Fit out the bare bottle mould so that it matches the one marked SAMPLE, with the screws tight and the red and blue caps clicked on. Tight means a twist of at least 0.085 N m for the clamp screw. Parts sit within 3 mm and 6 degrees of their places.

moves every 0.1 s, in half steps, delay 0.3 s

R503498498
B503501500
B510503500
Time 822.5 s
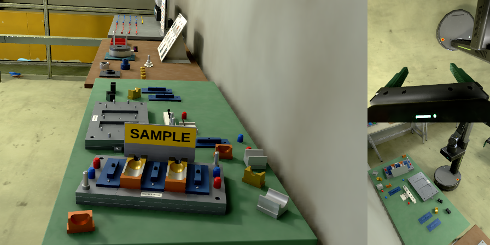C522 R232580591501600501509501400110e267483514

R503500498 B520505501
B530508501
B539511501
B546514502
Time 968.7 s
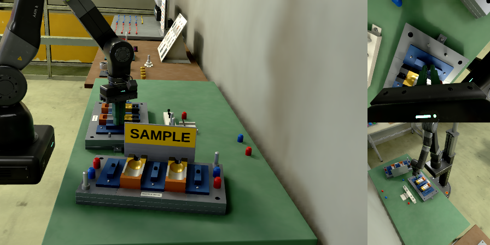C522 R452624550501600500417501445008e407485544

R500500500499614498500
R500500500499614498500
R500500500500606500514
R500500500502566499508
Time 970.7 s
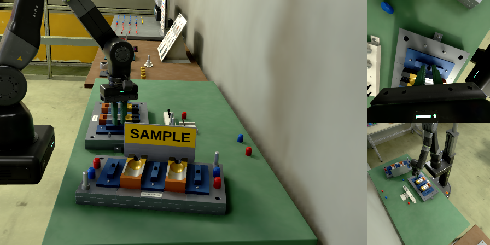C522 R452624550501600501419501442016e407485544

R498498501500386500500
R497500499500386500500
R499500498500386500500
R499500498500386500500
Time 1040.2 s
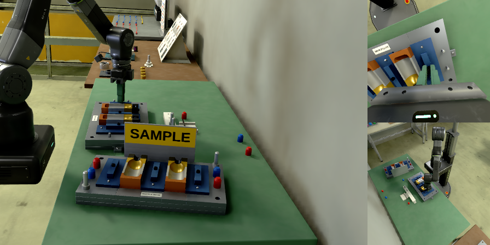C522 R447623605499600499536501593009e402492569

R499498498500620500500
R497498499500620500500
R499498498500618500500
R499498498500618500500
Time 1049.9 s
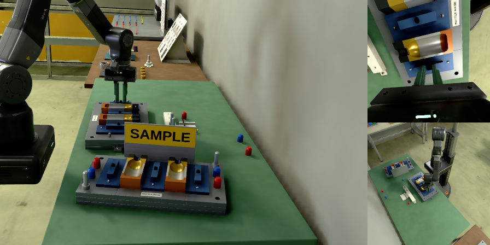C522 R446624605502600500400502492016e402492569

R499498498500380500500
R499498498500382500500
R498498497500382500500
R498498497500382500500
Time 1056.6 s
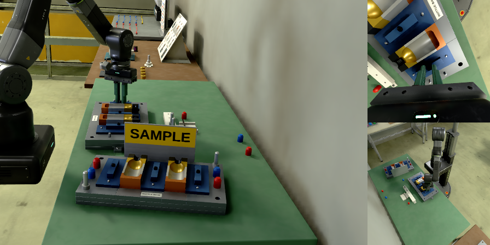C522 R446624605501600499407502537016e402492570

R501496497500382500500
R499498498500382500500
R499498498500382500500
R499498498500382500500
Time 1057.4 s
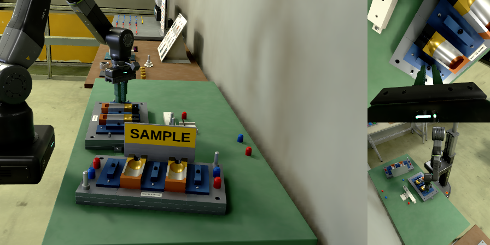C522 R446624605501600501442502418016e402492569

R499498498500382500500
R499498498500382500500
R499498498500382500500
R499500498500382500500
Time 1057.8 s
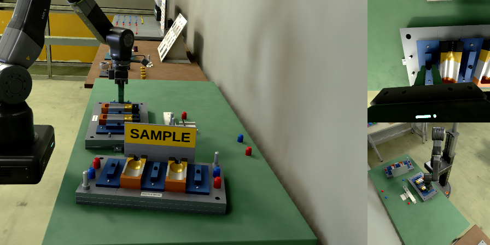C522 R446624604500600502527501404016e402492569

R499500498500382500500
R499500498500382500500
R499498498500382500500
R499498498502382499500
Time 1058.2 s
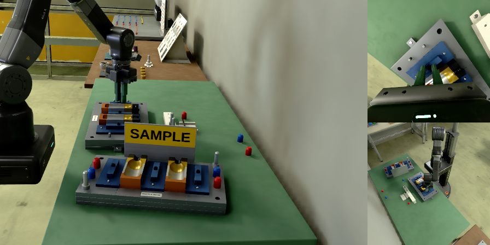C522 R446624604499600501591502459016e403492569

R499498498502382499500
R500498496500382500500
R498498497500382500500
R499500498500382500500
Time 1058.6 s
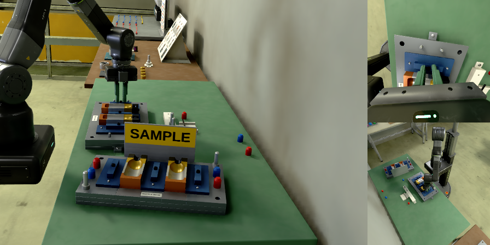C522 R447624604498600500590501543016e403492569

R499500498500380500500
R501500497500380500500
R499498498502382499500
R499498498502408499500
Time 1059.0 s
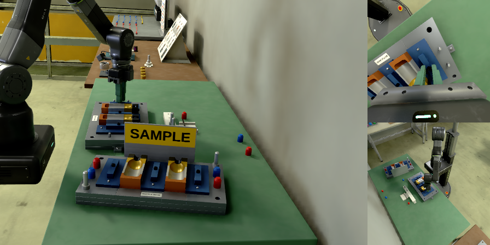C522 R447624605499600499524502597016e402492570

R499498498500456500500
R499500498500488500500
hold
hold
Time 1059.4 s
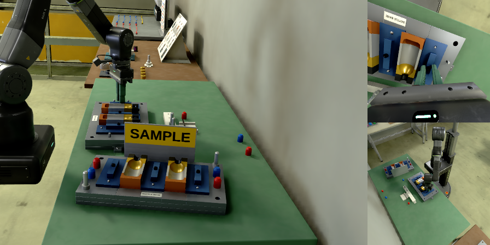C522 R447624605500600499446501584016e402492569

R501498497500502500484
hold
hold
hold
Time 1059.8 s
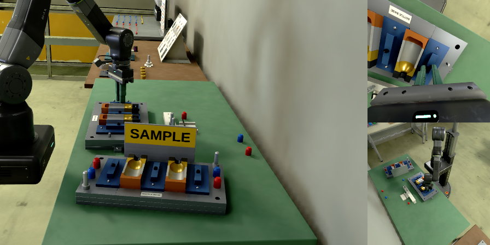C522 R446624605500600499441501581016e402492570

hold
hold
R497498499500526500500
R497498499500572500500
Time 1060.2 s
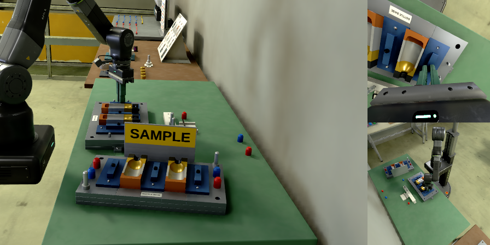C522 R447624605500600498442501582008e402492570

R497498499500606500500
R497498499502618499500
R497498499502620499500
R497498499500620500500
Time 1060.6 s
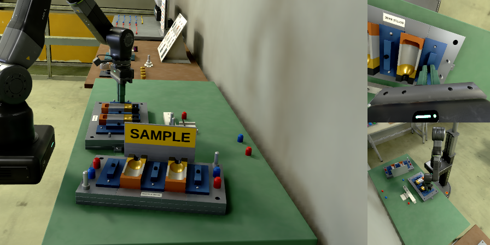C522 R447624605500600498463502593007e402492570

R497498499501620502500
R497498499501620502500
R498498501500620500500
R498498501500620500500
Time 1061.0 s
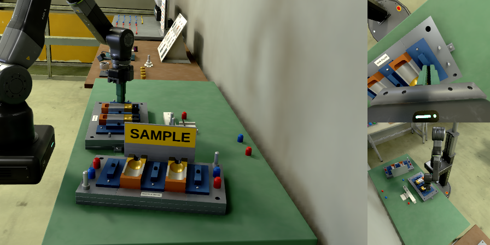C522 R447624604499600499557501582007e402492570

R498498501500620500500
R498498501502620499500
R498498501502618499500
R498500501503618501500
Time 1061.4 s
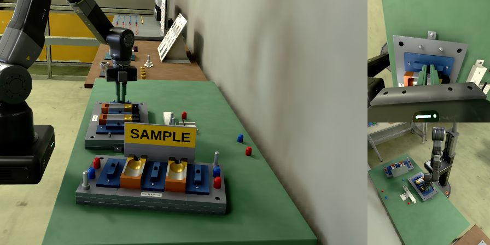C522 R447624604499600500598501520007e403492570

R498500501503620501500
R500500500500620500500
R500500500500620500500
R500500500502620499500
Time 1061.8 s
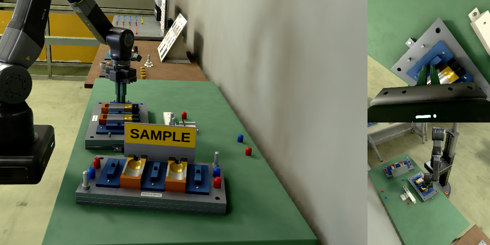C522 R446624604499600501578501437007e403492569

R500500500502618499500
R499500498502618499500
R499500498502620499500
R499500498501620502500
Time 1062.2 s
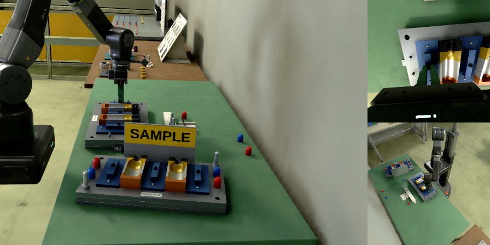C522 R446624604501600501490501401008e402492569

R499500498501620502500
R499502498502620499500
R499502498499620498500
R499502498500618500500
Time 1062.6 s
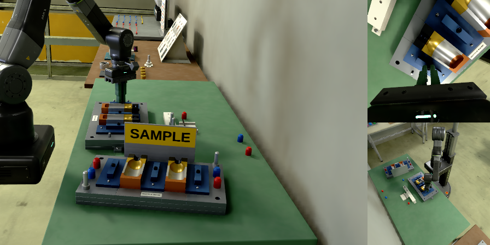C522 R446624605501600500424501436008e402492569

R499502498500592500500
R499502498500546500500
hold
hold
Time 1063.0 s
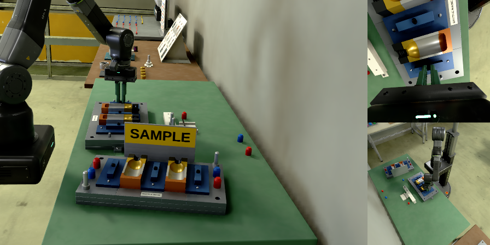C522 R446624605501600499402501518008e402492570

R499502498500500500516
hold
hold
hold
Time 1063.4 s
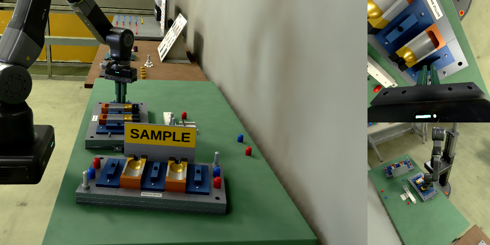C522 R446624605501600499407501537007e402492570

R501496497
R507480492502494499500
R517464481502486499506
R541460459500470500500
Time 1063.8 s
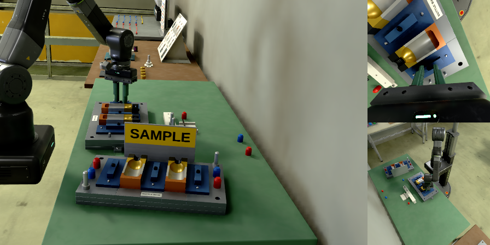C522 R446624605501600499407501538024e403492570

R565464441500454500500
R582474425500440500500
R587482417500432500500
R592490414500430500500
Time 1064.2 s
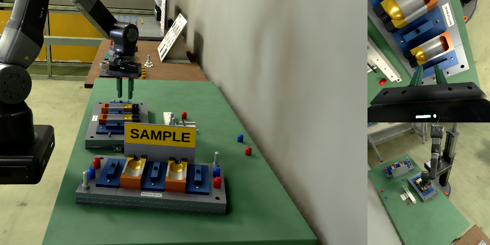C522 R453618599501600499402501522030e402490564

R594496411497430499500
R597500411499430498500
R593504416499432498500
R581508427499440498500
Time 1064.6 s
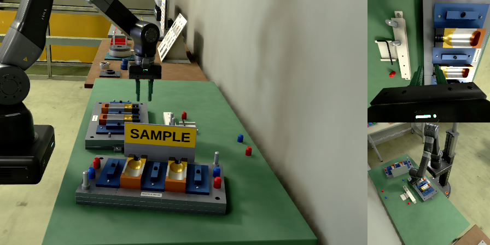C522 R474614580501600500406501467030e413491555

R567512440497450499500
R549512457497464499500
R532510471500476500500
R515504485500488500500
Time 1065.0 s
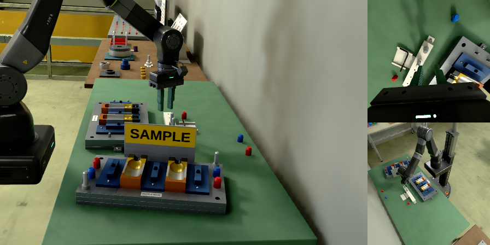C522 R490616565501600501426501433030e423494551

hold
hold
hold
hold
